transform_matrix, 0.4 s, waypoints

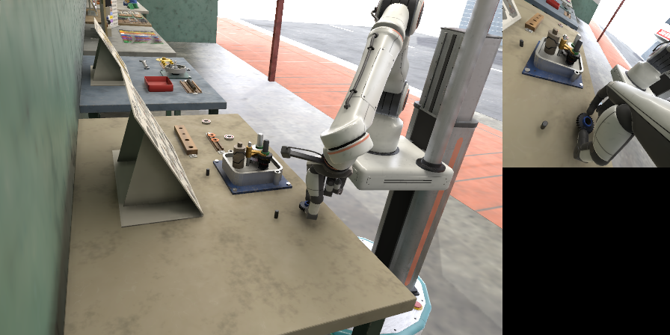R 394 337 12, 3 -2 -100, -28 -96 1, 24, tips 24 35 155, 24 98 157, 9 62 90, -14 59 80, -31 59 73. Base. Camera 723 1123 534, -18 -87 -45, -98 16 9
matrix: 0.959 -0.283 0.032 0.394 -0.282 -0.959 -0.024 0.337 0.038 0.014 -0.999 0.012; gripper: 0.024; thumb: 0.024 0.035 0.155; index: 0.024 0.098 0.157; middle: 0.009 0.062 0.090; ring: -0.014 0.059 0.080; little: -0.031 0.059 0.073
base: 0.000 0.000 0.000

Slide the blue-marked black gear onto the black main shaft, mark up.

matrix: 0.958 -0.284 0.033 0.394 -0.283 -0.959 -0.025 0.338 0.038 0.015 -0.999 0.023; gripper: 0.009; thumb: 0.025 0.054 0.148; index: 0.027 0.080 0.149; middle: 0.009 0.064 0.089; ring: -0.015 0.060 0.080; little: -0.030 0.059 0.073
